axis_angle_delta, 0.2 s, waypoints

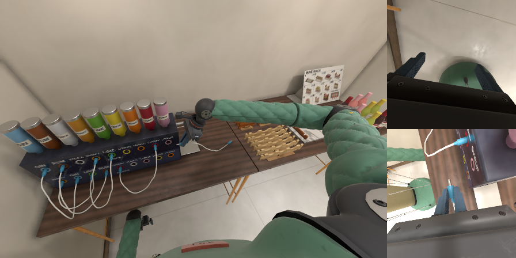R 574 -98 1053, 1 50 -86, 100 -3 -1, 12. L 439 243 429, 0 0 -100, 0 -100 0, 110. Base. Camera 136 -25 1607, 66 -19 -72, -28 -96 0

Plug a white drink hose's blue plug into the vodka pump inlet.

right position: 0.0 0.0 0.0; gripper: 0.0
left position: 0.0 0.0 0.0
base: 0.0 0.0 0.0
